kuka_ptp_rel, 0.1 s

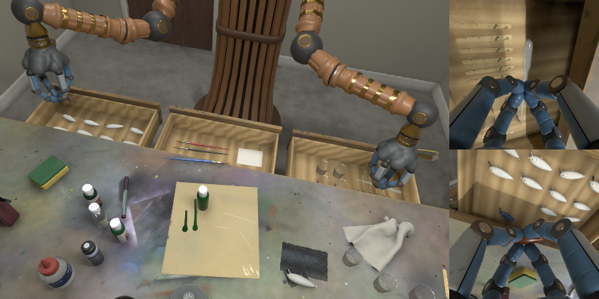R joints 8 47 34 79 -16 -112 -108, 764 -561 233, 19 5 -98, 39 91 12, 13, tips 0 -16 174, 17 -6 175, -4 17 175, -17 4 175. L joints -6 57 75 73 -40 -86 163, 765 587 115, 25 -1 -97, 69 70 17, 2, tips 0 11 176, 11 0 176, 1 -11 176, -10 1 176. Torso joints 406. Camera 1433 115 985, -61 -7 -79, -20 98 6

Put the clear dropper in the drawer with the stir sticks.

R: PTP_REL {A1 0.29, A2 -0.31, A3 1.05, A4 -0.05, A5 -0.17, A6 1.04, A7 2.58}
R: GRIP(0.0)
L: PTP_REL {A1 0.96, A2 -0.47, A3 0.02, A4 -2.91, A5 0.27, A6 2.24, A7 0.85}
L: GRIP(0.0)
